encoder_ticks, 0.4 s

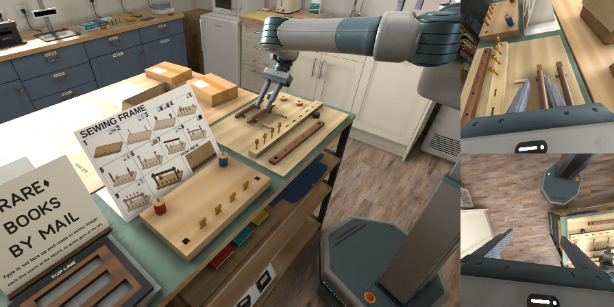R joints 112 56 -78 124 -62 107 -106, 438 -281 430, 0 0 -100, 0 100 0, 128. L joints 84 23 -115 80 78 -105 -14, 611 317 78, -20 66 -72, 96 28 -1, 40. Torso joints 820. Base. Camera -259 1015 679, 67 -41 -62, -53 -85 -2
3318,2684,1158,3463,1338,3262,840,128,3008,2315,745,2959,2938,851,1883,40,820,0,0,2048

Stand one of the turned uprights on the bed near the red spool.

3318,2685,1158,3463,1338,3262,839,128,3001,2290,746,2922,2934,845,1871,43,820,0,0,2048
